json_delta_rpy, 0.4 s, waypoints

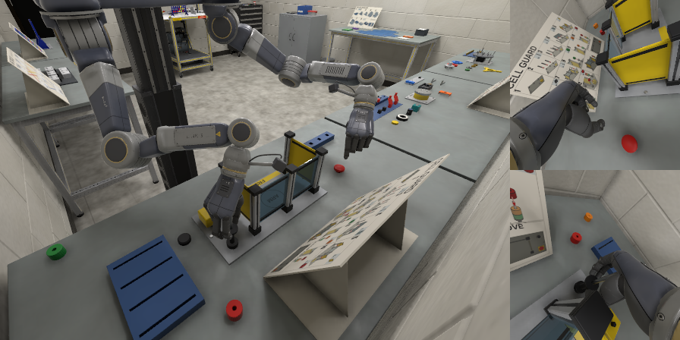R 549 -114 84, -1 0 -100, 42 -91 -1, 28, tips 14 24 124, 24 68 125, 6 67 126, -10 43 56, -22 42 51. L 576 334 134, 0 0 -100, -50 86 0, 17, tips 15 -25 124, 15 -69 125, 6 -44 74, -10 -40 66, -21 -39 60. Base. Camera 875 -306 568, -60 50 -63, 64 77 0

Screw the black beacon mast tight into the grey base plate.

{"right": {"position": {"x": 0.5, "y": -0.4, "z": 0.2}, "rotation": {"roll": 0.0, "pitch": -0.1, "yaw": 0.0}, "grip": 0.33, "thumb": {"thumb_x": -0.5, "thumb_y": -2.6, "thumb_z": 0.0}, "index": {"index_x": 0.1, "index_y": 2.2, "index_z": -0.1}, "middle": {"middle_x": 0.1, "middle_y": 2.4, "middle_z": -0.1}, "ring": {"ring_x": -0.1, "ring_y": 0.2, "ring_z": -0.1}, "little": {"little_x": 0.3, "little_y": 0.0, "little_z": -0.1}}, "left": {"position": {"x": -0.5, "y": -0.3, "z": 0.0}, "rotation": {"roll": -0.3, "pitch": 0.1, "yaw": -0.7}, "grip": 0.16, "thumb": {"thumb_x": 0.8, "thumb_y": 0.1, "thumb_z": 0.0}, "index": {"index_x": 0.6, "index_y": 0.2, "index_z": 0.0}, "middle": {"middle_x": 0.0, "middle_y": -0.1, "middle_z": 0.2}, "ring": {"ring_x": 0.0, "ring_y": -0.1, "ring_z": 0.0}, "little": {"little_x": 0.3, "little_y": 0.1, "little_z": 0.1}}, "base": {"forward": 0.1, "left": 0.0, "turn_left": 0.0}}
